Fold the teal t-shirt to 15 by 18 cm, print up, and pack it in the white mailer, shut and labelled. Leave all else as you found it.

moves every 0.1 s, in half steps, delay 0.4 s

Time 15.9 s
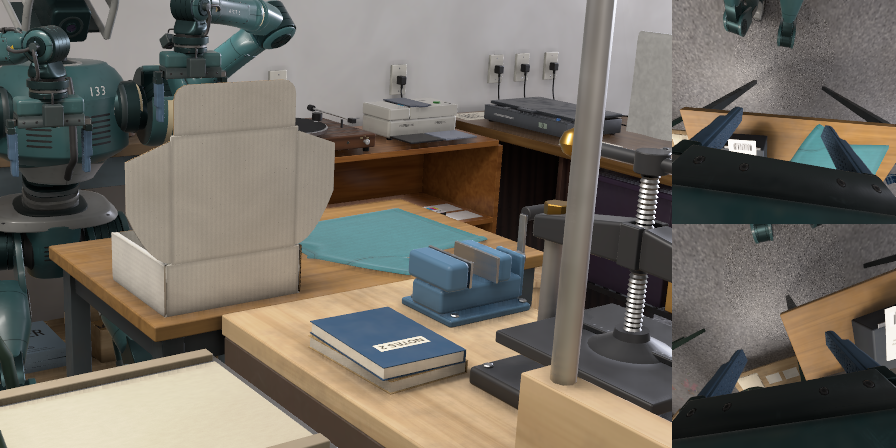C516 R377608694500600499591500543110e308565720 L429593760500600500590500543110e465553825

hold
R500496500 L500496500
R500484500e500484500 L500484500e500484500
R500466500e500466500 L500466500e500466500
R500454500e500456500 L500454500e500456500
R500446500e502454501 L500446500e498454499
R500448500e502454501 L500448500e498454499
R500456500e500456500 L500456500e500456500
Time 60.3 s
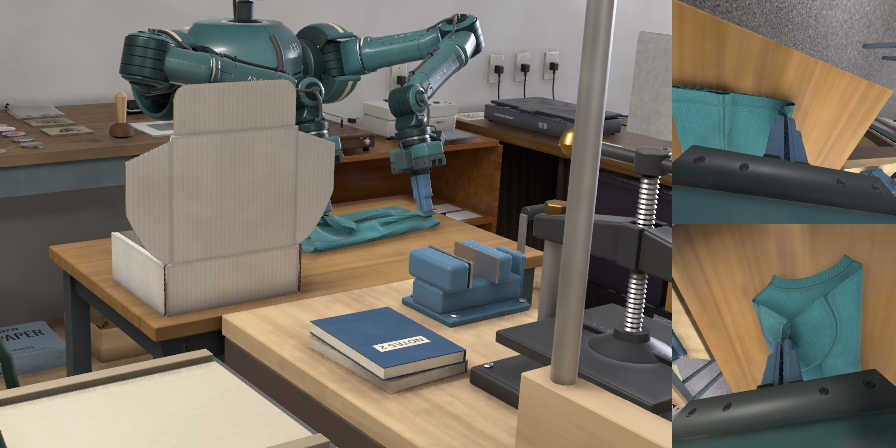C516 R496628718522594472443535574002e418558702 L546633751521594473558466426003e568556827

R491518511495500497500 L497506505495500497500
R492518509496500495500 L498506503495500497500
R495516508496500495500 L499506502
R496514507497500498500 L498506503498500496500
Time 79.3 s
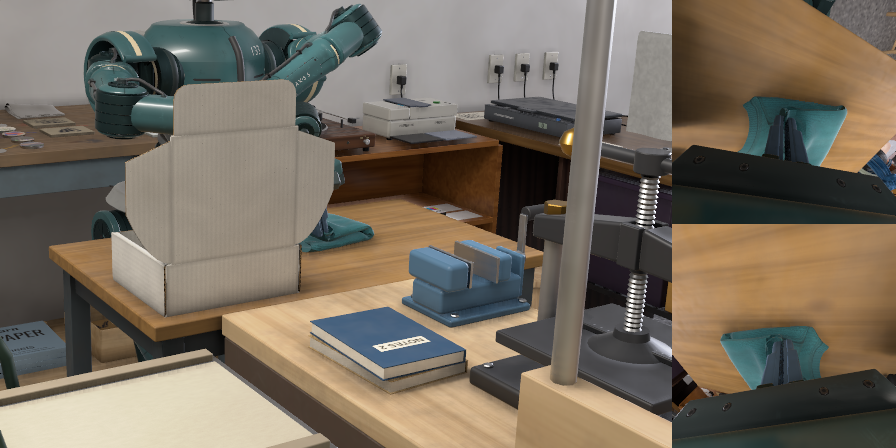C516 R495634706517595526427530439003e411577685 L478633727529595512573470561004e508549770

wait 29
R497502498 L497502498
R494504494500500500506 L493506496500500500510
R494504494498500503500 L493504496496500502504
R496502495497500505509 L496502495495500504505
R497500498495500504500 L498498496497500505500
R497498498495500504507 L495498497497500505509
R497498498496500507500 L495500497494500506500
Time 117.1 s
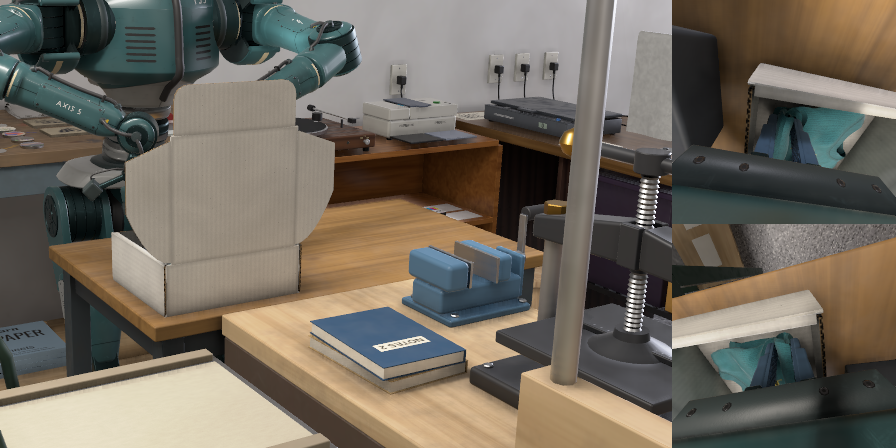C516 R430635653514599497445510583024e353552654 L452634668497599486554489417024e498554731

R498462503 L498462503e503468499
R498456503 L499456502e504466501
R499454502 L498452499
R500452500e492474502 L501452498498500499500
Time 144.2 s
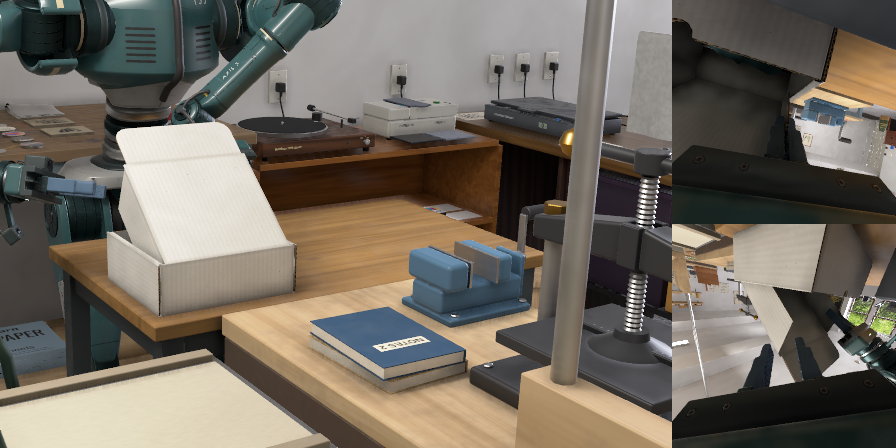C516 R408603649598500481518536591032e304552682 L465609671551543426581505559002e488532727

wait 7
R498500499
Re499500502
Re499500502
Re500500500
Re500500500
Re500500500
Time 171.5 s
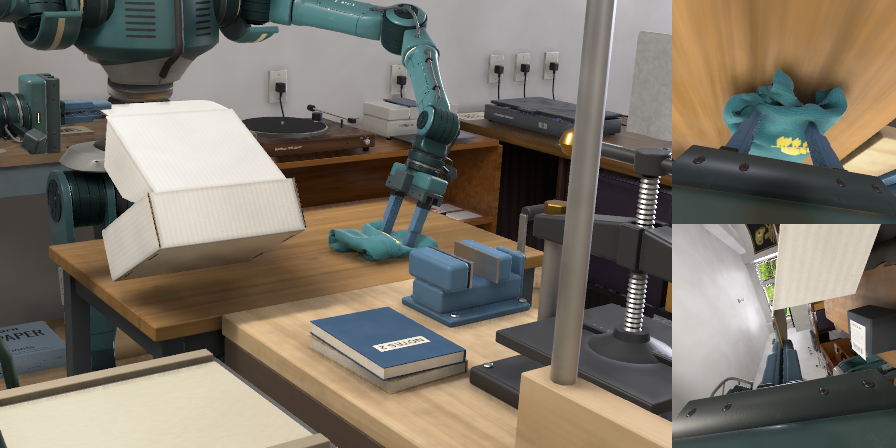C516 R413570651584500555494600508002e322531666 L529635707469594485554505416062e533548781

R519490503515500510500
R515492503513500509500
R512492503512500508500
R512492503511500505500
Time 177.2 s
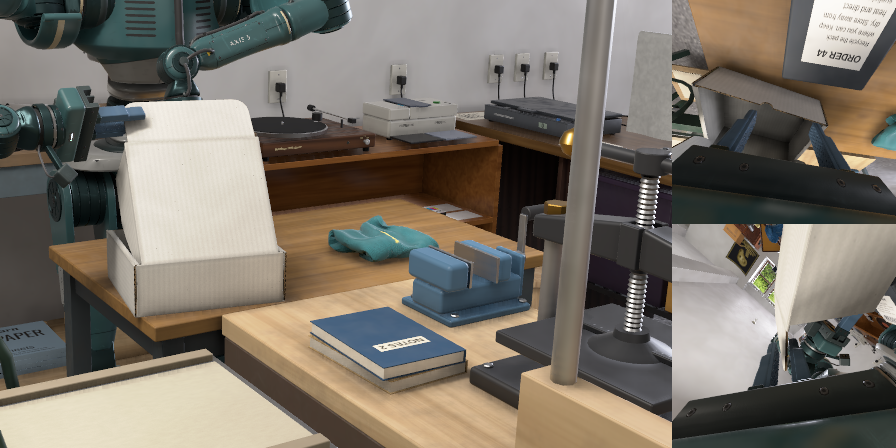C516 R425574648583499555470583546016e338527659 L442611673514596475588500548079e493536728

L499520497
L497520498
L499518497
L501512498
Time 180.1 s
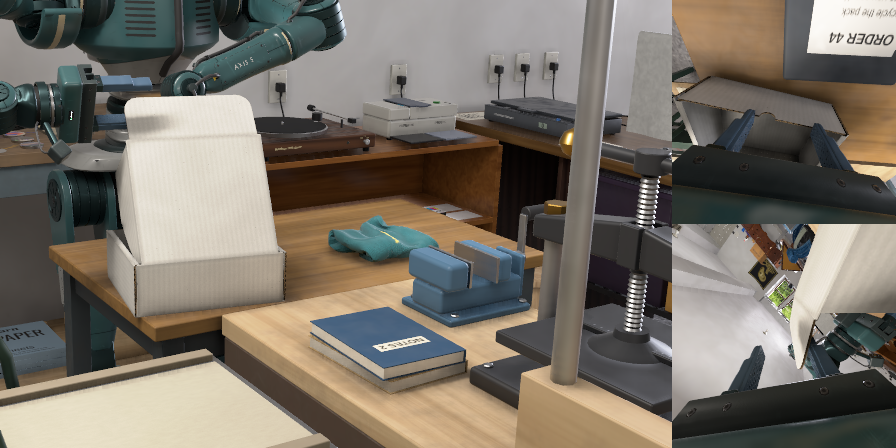C516 R429565641593500537482588544060e330524662 L442620670510597478592500540079e491542727

R515482462491518499500
R516482460489516498500
R517484459489516498500
R519486460489518498500
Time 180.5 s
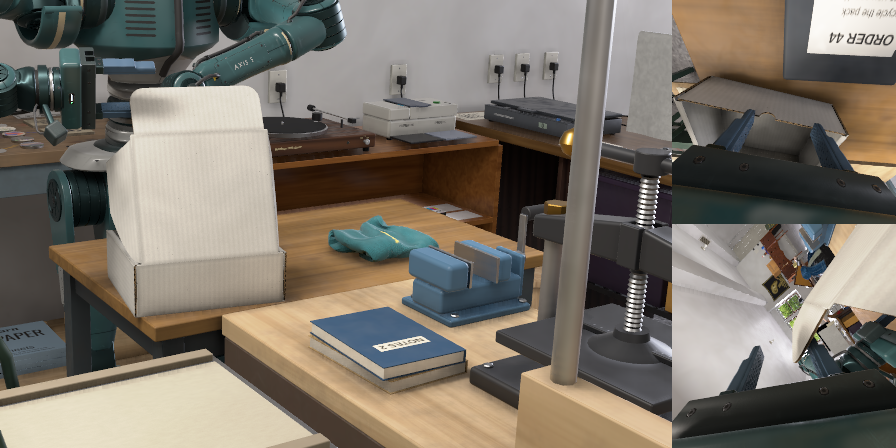C516 R432559634597500525490592539060e329523663 L442620670510597478592500540079e491542727

R519490460491518499500
R517492459491516499500
R517494459491514499500
R516496460493514500500
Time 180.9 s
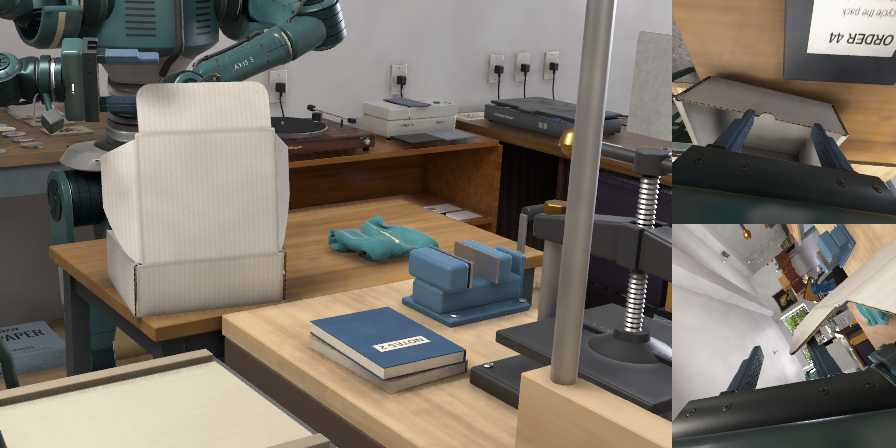C516 R436556625599500513495594533060e330523662 L442620670510597478592500540079e491542727

R518500462494514501500
R517500463496514499500
R516502465496512499500
R516504465496512499500
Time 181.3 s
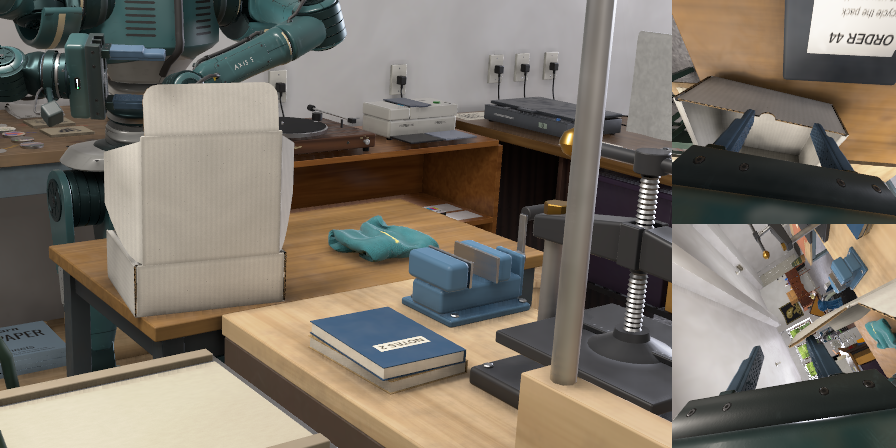C516 R439554617600500502500596527060e333523661 L442620670510597478592500540079e491542727

R515504467494512501500
R515508467494512501500
R516508468496510499500
R514510468496510499500
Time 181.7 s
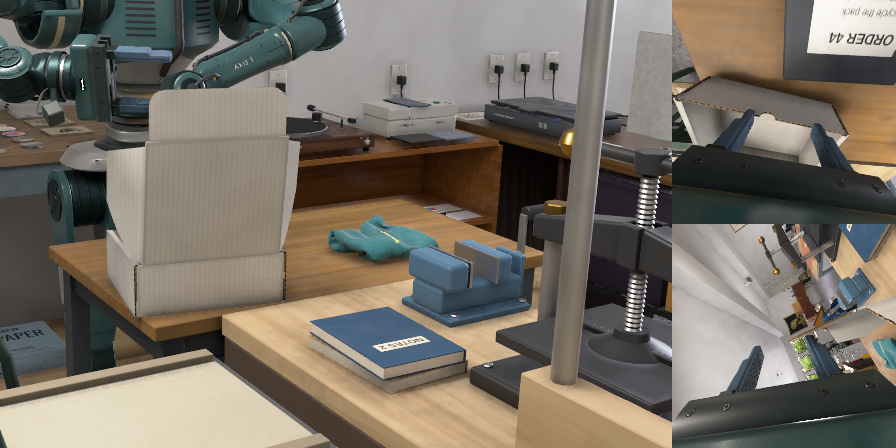C516 R443554609600500492502597523060e337525659 L442620670510597478592500540079e491542727

R512508470497510501500
R512510470497510501500
R514510471497510501500
R512512474497508501500
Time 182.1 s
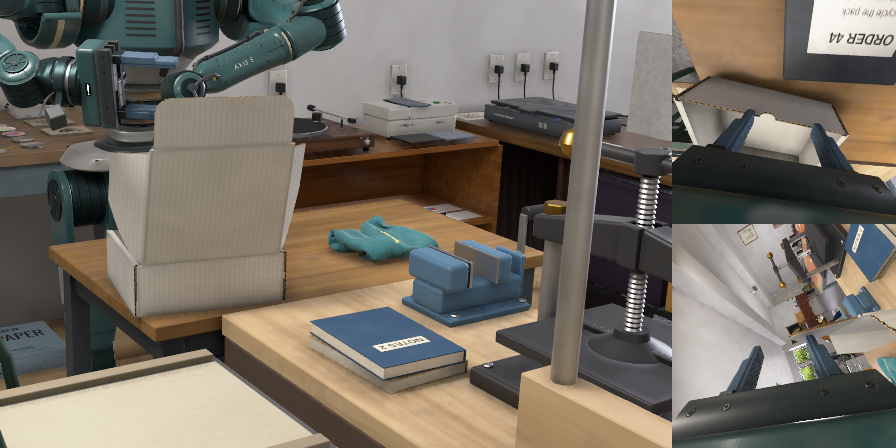C516 R446555602599500485503598519060e342527657 L442620670510597478592500540079e491542727

R505508484
R502502497500502500500
R496496509503498499500
R491492521503496499500
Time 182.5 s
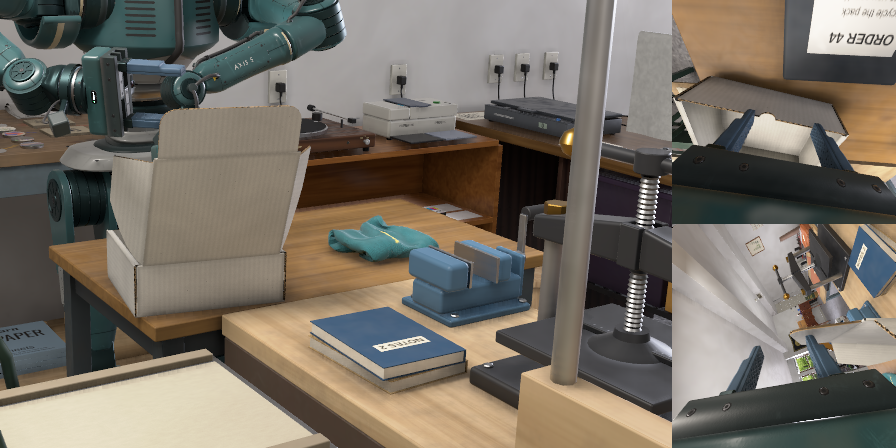C516 R449557596598500478504598517060e346529656 L442620670510597478592500540079e491542727

R484488532503492499500
R479484544503490499500
R476486551504488501500
R476488556504486501500
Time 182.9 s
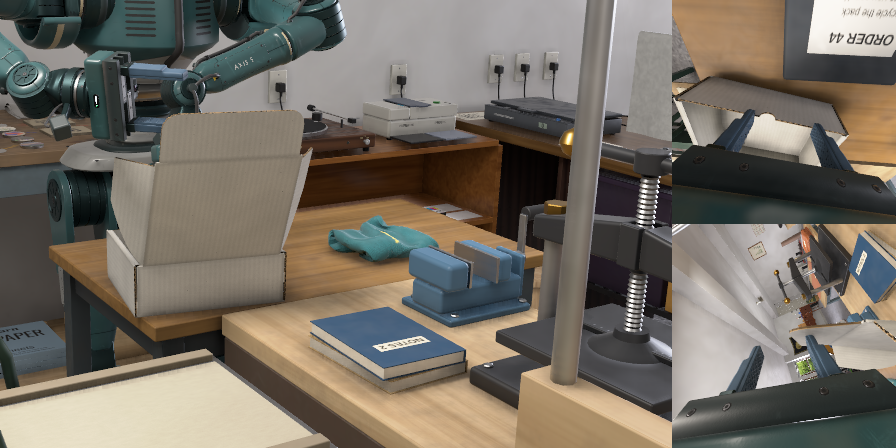C516 R448558596598500478504598518060e344528656 L442620670510597478592500540079e491542727

R475492557506486499500
R473496556506486499500
R476500551504488501500
R481500545503490499500
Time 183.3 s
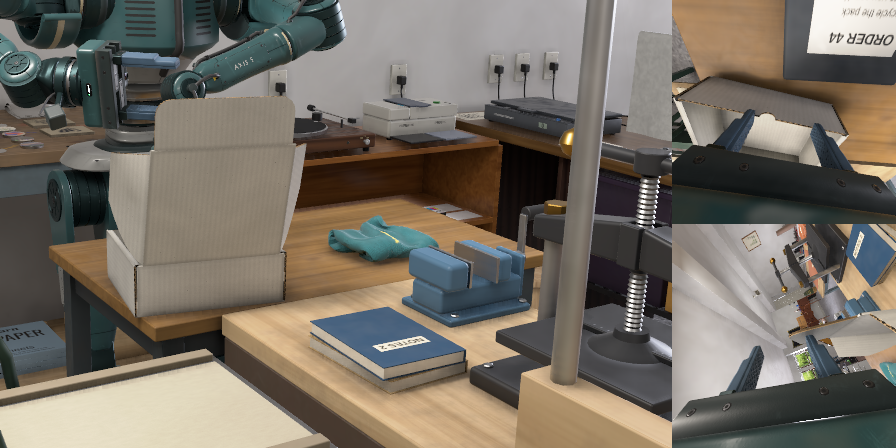C516 R444554606599500485503598521060e336525659 L442620670510597478592500540079e491542727

R484502535503492499500
R488504526503492499500
R496502514
R499502504
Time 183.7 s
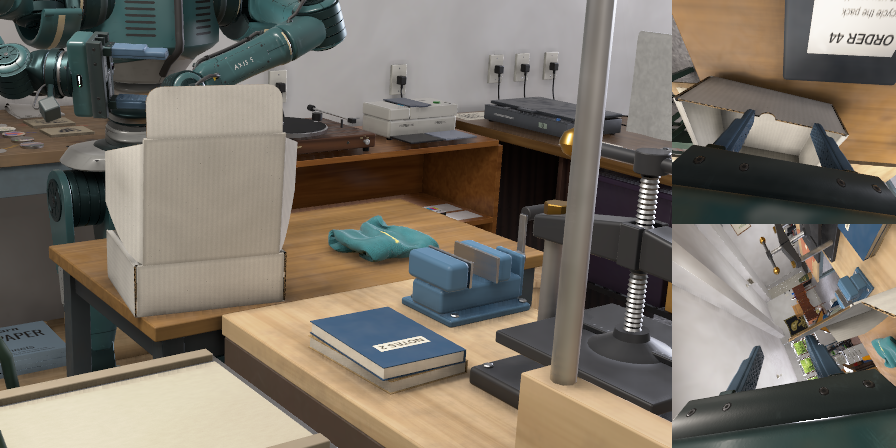C516 R439554618600500494501597524060e328525663 L442620670510597478592500540079e491542727

hold
hold
R490496508 L499486504500500500497
R481492519 L499468509500500500495
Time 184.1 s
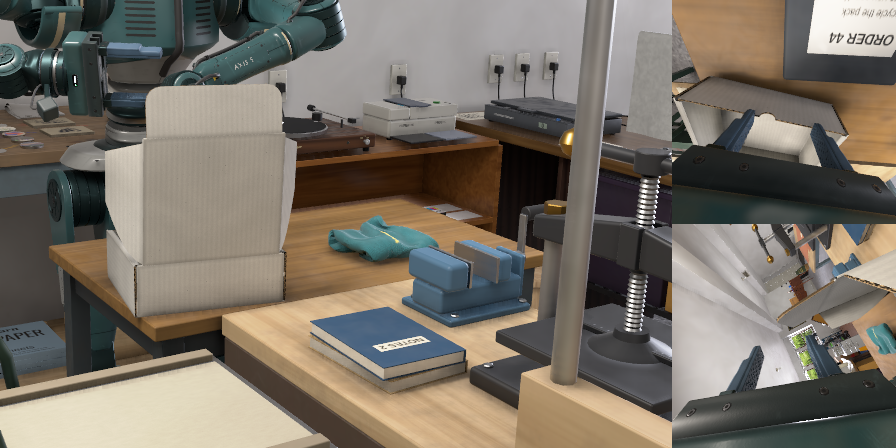C516 R437554623600500498501597526060e326525664 L442620670510597478592500540079e491542727

R478490524 L502456511
R479490525 L502456511499500502496e516466505
R484494525 L506464509e512468508
R485496523 L509468508500502500500
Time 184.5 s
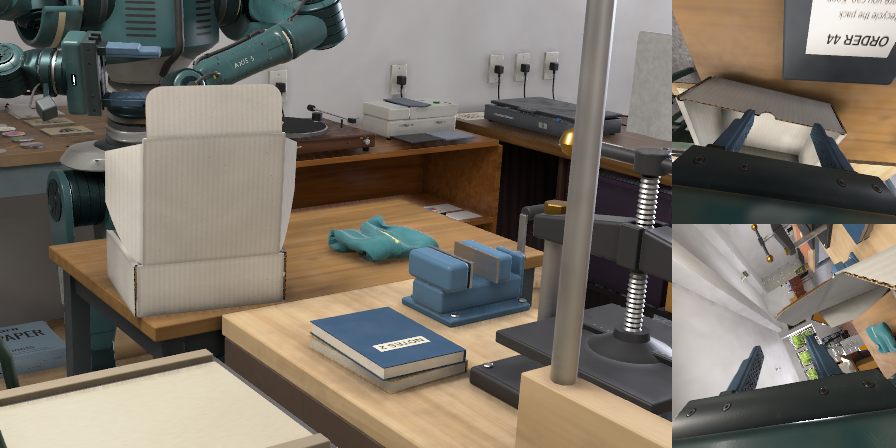C516 R435553624600500498501597526060e323525666 L442617671510597478592500540074e492540727

R486498525 L512470508503514499500
R488498526 L512472508504526498497
R490500527499496502500 L515472507504532498500
R493504526501492503500 L518474509503534499500
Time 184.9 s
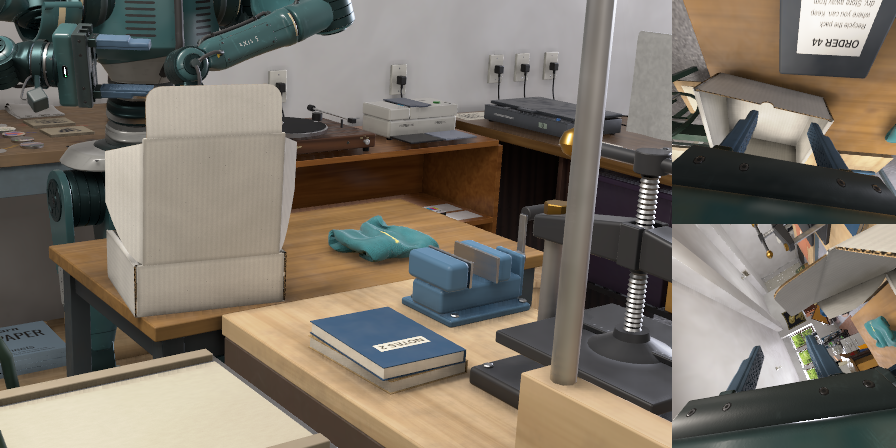C516 R431552630600500498501597526060e317526670 L443609673510597477592500540070e495534729

R496506528501490503500 L522474510503534499500
R503506533501490503497 L526476512504534498496
R506508535501490503500 L527476513504532498500
R508510536499490504500 L529476514504532501500
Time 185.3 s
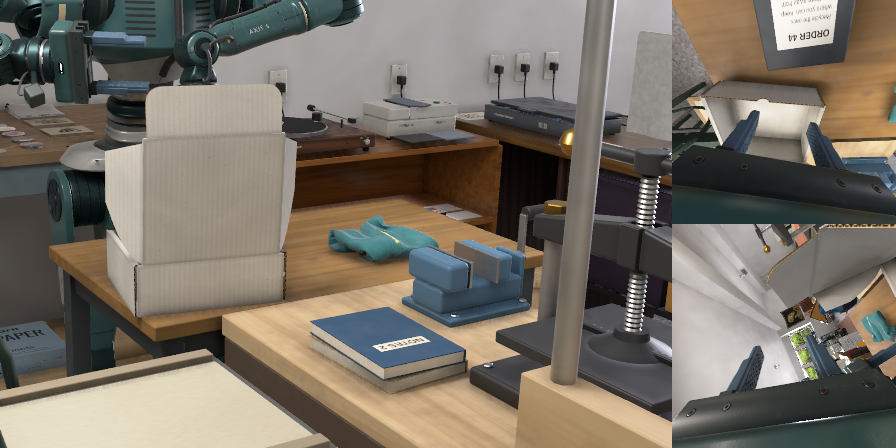C516 R429552635600501500499597525060e314528673 L446603675505597478598499518067e500531732

R514510538499490504500 L533476515504532501500
R520512539501490503500 L538478515504532498497
R523516541501490503500 L541480517504534498500e528484530
R525518542501492503500 L544480517504534498500
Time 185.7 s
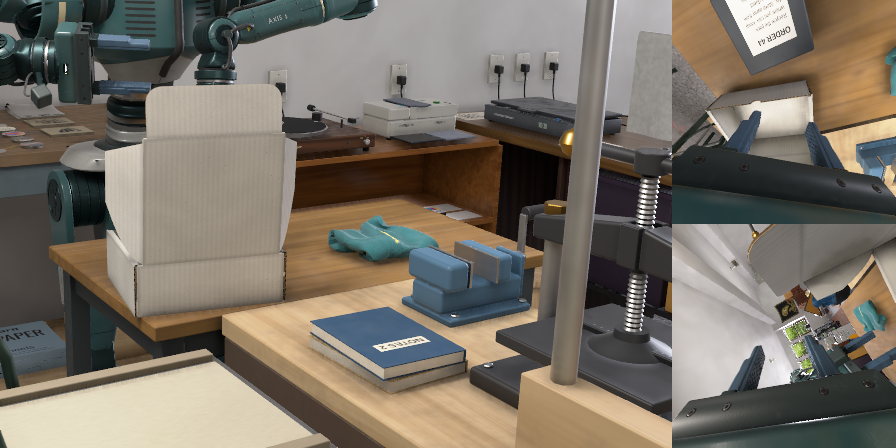C516 R430554643600503508495597525057e313528673 L452598677501598480600498494063e507529737

R528518545501492503497 L546482518504532498500
R533520545501490506500 L549482520504532498496
R536522547501490506500 L553484520504534498500
R540524548501490503500 L556486520504532498500
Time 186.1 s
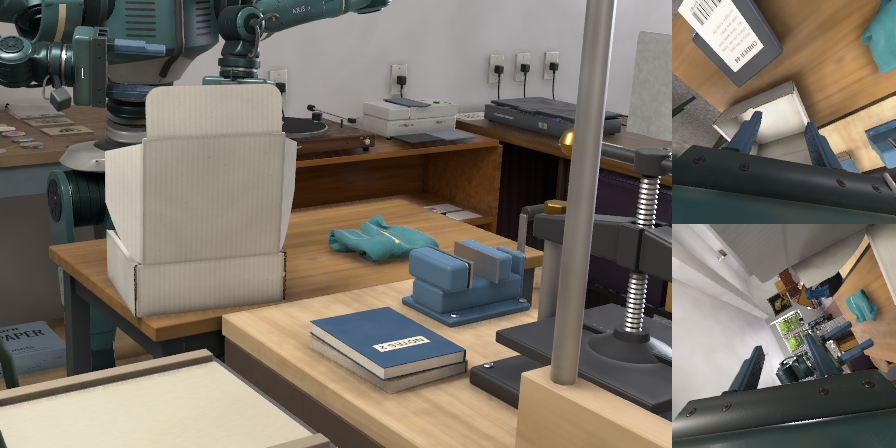C516 R435557651599505514491596525057e316527671 L460593681497599483595497469060e514526744

R542526549501490503500 L559488519506532499500
R546528551501490503500 L562488519504534501496
R549528553501492503500 L563490520503534499500
R552530553501492503497 L567492522504532498500e521496537
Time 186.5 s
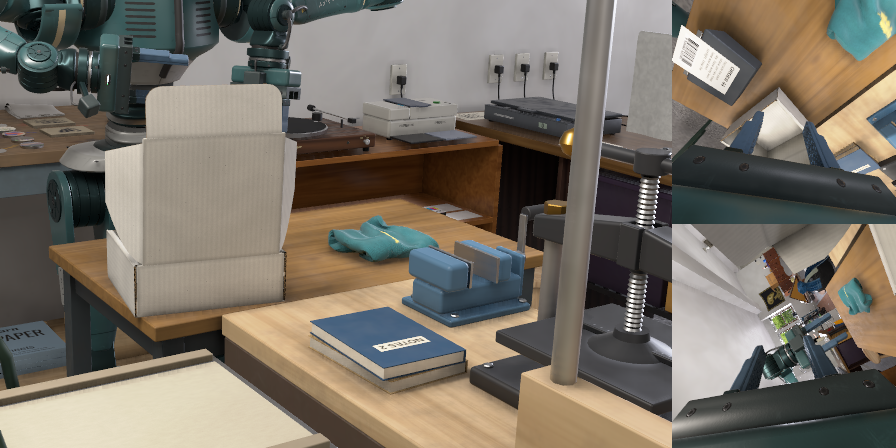C516 R443561661597508522486596525054e323526666 L471589685495599487585497447056e520526752

R553532554501490503500 L570494521505532496500
R551532550501490503500 L569494519504532498500
R533520531 L543498511503520499500
R512506510 L516500505
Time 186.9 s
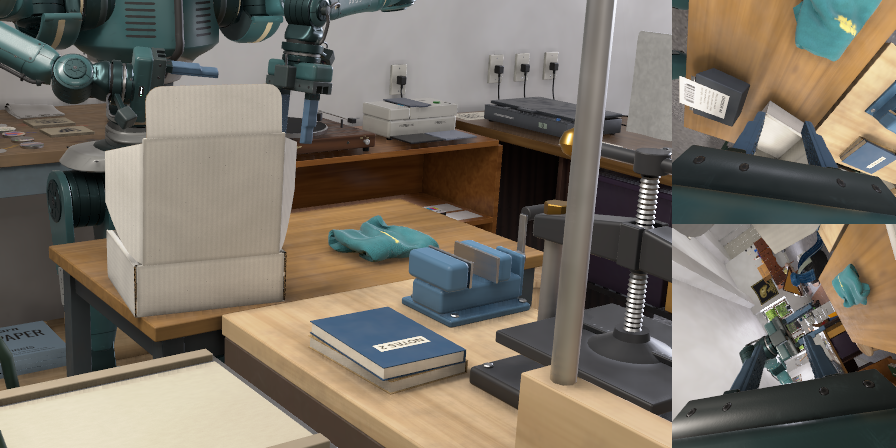C516 R453567672595510528483595524053e334529660 L485587689492599491569499428052e526526760

hold
hold
hold
hold
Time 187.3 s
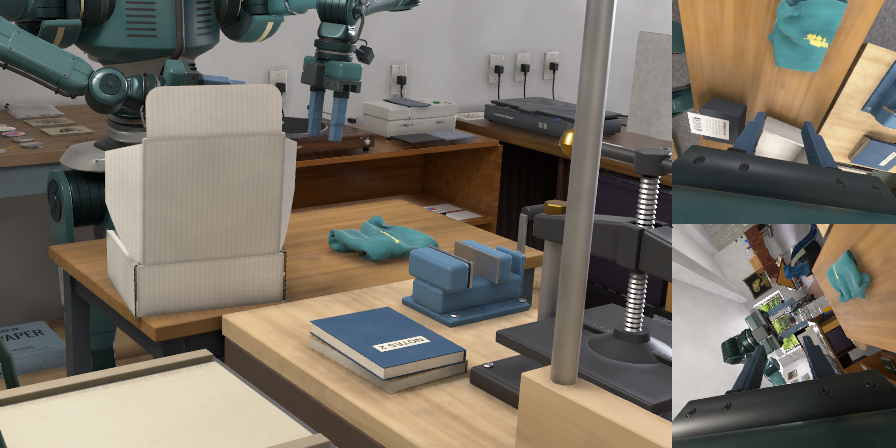C516 R461572679594511532481595524051e342532657 L495586692491599494558500418052e528527764

B500501500
B500504500
B499509499
B499514499
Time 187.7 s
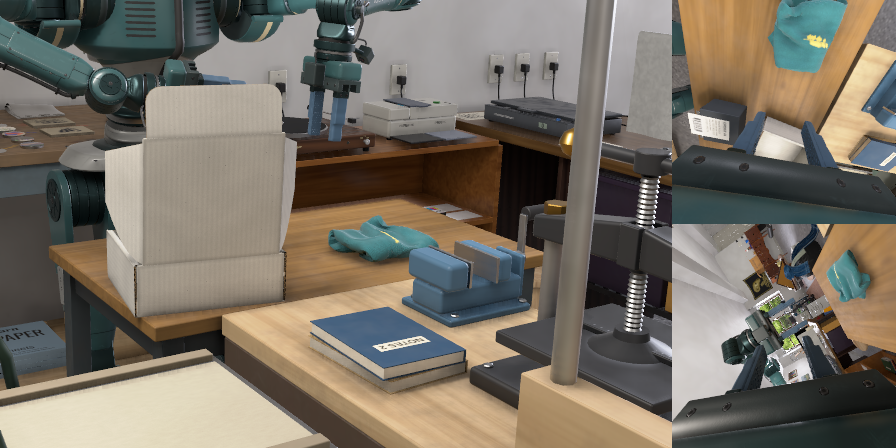C516 R461572679594511532481595524051e342532657 L495586692492600494558500418052e528527764

B499519499
B499523499
B498527498
L500500500 B498530498
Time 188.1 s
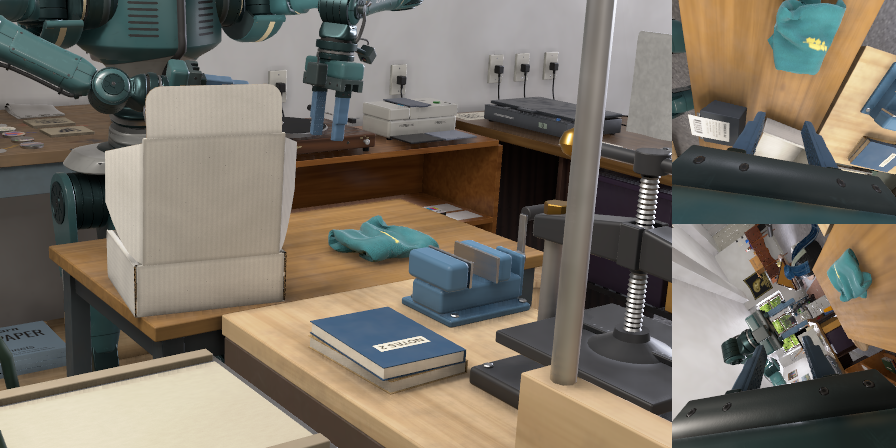C516 R463572681594511532481595524051e344532659 L497586694492600494558500418052e530527766

B498533498
B498535498
B498536497
B498537497
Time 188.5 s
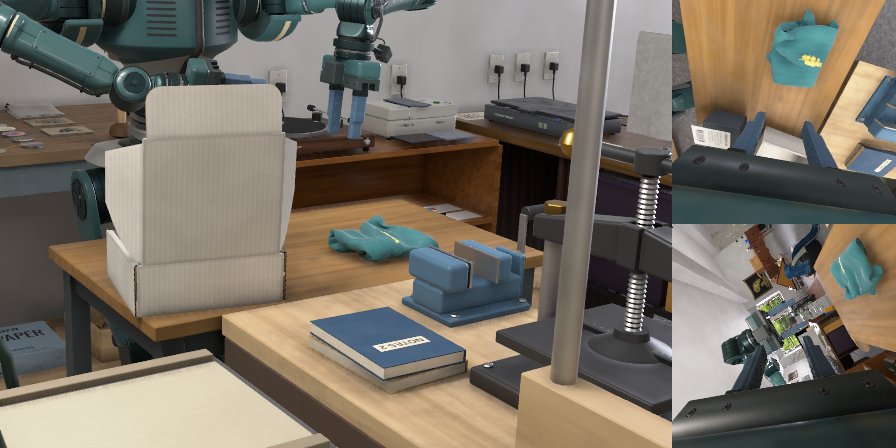C516 R471572688594511532481595524051e353532666 L505586700492600494557500418052e539527773

B498538498
B497538498
B498537498
B498535497
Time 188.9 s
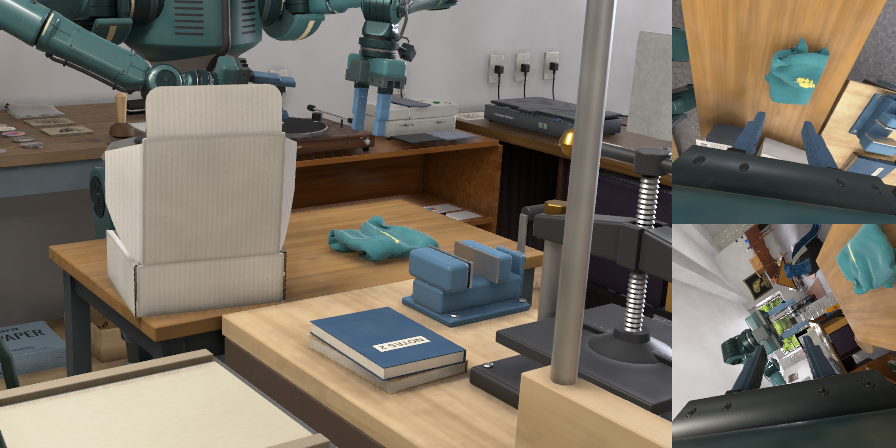C516 R483572697594511531481595524051e364532676 L517586709492600494557500418052e551527781

B498532498
B498529498
B498526498
B499522498
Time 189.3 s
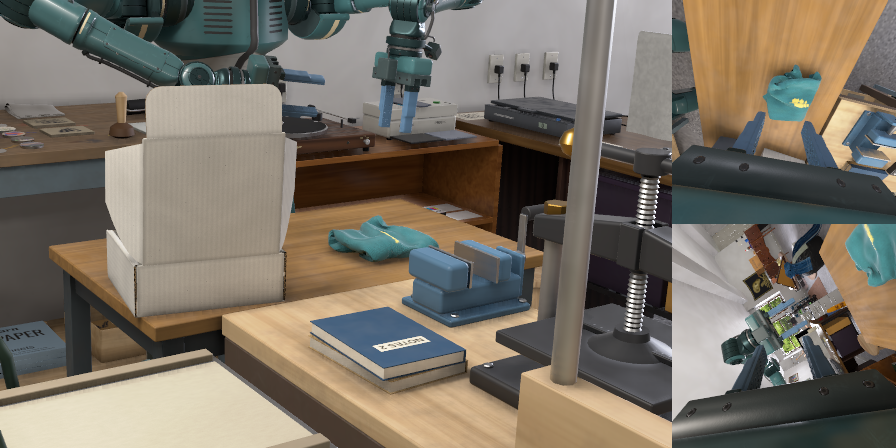C516 R495572706595511530481595524051e376532686 L529586718492599494556500417052e564527790

B499518499
B499513500
B499508500
B500503500
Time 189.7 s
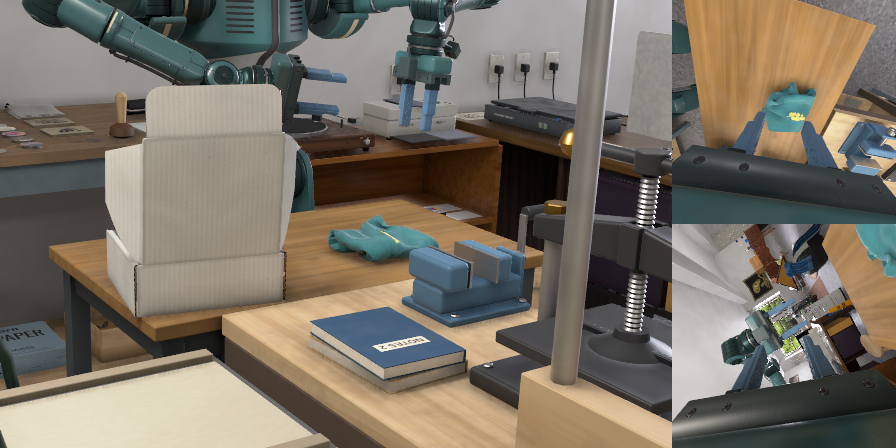C516 R503572713595511530481595524051e384532694 L537586725492599494556500417052e573527796

hold
hold
hold
hold
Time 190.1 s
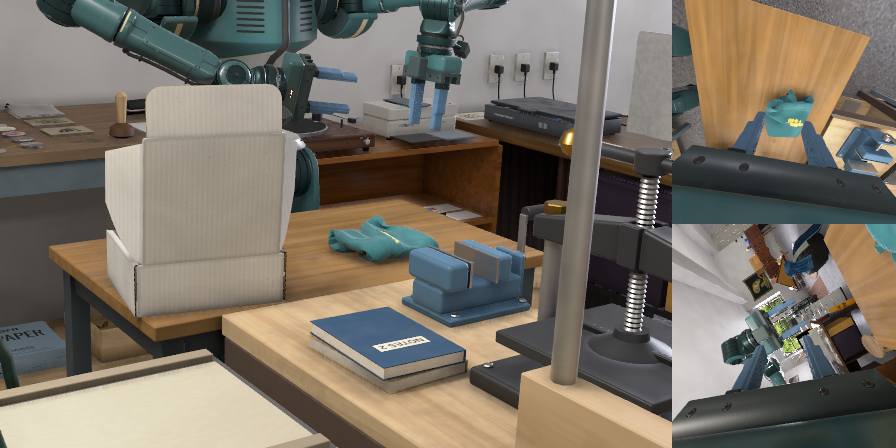C516 R507572715595511530481595524051e387532696 L540586727492599494556500417052e576527799

hold
R500508500e500508500 L500508500e500508500
R500524500e500524500 L500524500e500524500
R500540500e500538500 L500540500e500538500
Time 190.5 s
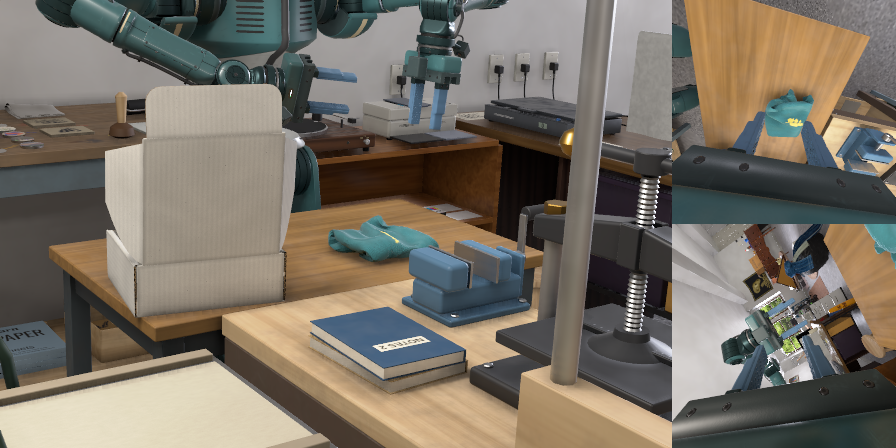C516 R506572715595511530481595524051e387532696 L540586727492600494556500417052e576527799

R500550500e501548498 L500550500e500546500
R500552500e503548499 L500552500e500548500
R500550500e503548499 L500550500e500548500
R500546500e500546500 L500546500e500546500
